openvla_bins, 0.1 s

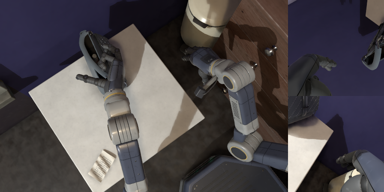R 178 -90 1019, 0 22 98, -58 -79 18, 96, tips 15 -12 123, 21 106 124, 4 106 125, -13 107 122, -28 104 102. L -144 -96 850, -79 -49 36, -60 72 -33, 96, tips 15 13 123, 24 -106 124, 7 -107 125, -10 -40 66, -21 -39 60. Camera 1610, 0 -21 -98

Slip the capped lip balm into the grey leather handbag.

128 128 128 128 128 128 255 128 128 128 128 128 128 128 128 128 128 128 128 128 128 128 131 136 124 128 128 128 255 128 128 128 128 128 128 128 128 128 128 128 128 128 128 128
